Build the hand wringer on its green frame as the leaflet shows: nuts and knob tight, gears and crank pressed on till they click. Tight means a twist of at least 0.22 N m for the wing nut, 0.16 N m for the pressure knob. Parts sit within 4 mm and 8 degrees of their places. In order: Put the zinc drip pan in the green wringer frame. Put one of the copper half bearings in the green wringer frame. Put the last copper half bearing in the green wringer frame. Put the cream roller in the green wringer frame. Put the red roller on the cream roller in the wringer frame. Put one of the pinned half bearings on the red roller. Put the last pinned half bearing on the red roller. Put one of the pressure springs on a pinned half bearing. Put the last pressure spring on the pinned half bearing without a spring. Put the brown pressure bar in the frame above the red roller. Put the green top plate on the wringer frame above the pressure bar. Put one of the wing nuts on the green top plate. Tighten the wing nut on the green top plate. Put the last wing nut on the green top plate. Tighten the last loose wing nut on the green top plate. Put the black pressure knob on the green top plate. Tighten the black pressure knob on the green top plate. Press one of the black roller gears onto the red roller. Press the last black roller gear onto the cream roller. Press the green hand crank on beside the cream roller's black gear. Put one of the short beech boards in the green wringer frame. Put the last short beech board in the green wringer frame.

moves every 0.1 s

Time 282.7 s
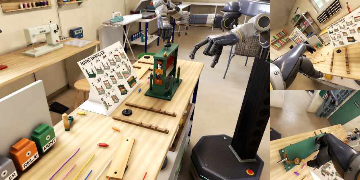C528 R547578557500600500518500402048t515500624i514582626m506544574r490540566l479539560e587557633 L569568449458591495590542510086t515504624i524403625m506402626r490460566l479461559e677572424

R504501486i502509500
R493501486i501511500
R485501489i499514499e493494486
R479502493i496514498e495492486
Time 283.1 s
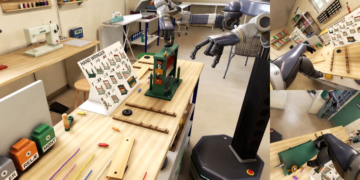C528 R548578552501600500522500402050t515500624i522586627m506544574r490540566l479539560e585557629 L570568448458591496590542510086t515504624i524403625m506402626r490460566l479461559e676572424

R475501497i492513497
R475501505i488501498
R484500514i491491501
R498499520i495487503
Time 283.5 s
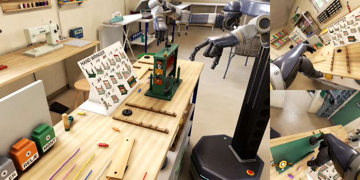C528 R539579551500600500520500402059t515500624i512604622m506544574r490540566l479539560e584555625 L568570447459591496590542511086t515504624i524403625m506402626r490460566l479461559e676572424

R511498519i499487503
R520498514i502484504
R526498510i504478505
R531498506i505474506
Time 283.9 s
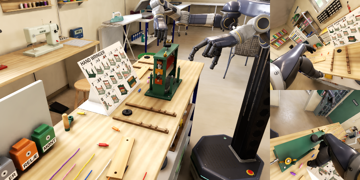C528 R540579555499600499513500401061t515500624i509609620m506544574r490540566l479539560e586557632 L567570447459591496590541511086t515504624i524403625m506402626r490460566l479461559e677572424

R533498502i506471506e501501503
R531498497i507468506
R525498494i508466505
R510499497i508460505
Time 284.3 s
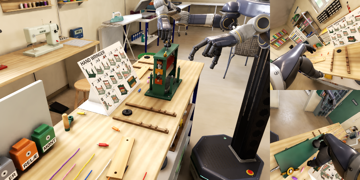C528 R547578550500600499515499401058t515500624i514604623m506544574r490540566l479539560e586556632 L569569447458591496590542511086t515504624i524403625m506402626r490460566l479461559e678572424

R492501503i505464502
R485504504i501475499
Ri497483499
Ri494489499
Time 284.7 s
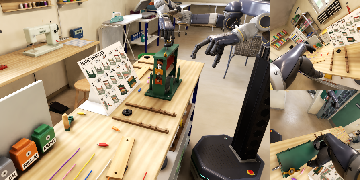C528 R548577551501600500522499402045t515500624i524577626m506544574r490540566l479539560e585556628 L570568449458591496590542510086t515504624i524403625m506402626r490460566l479461559e676572424

Ri492496499
Ri491504500
Ri491514501
Ri492524502
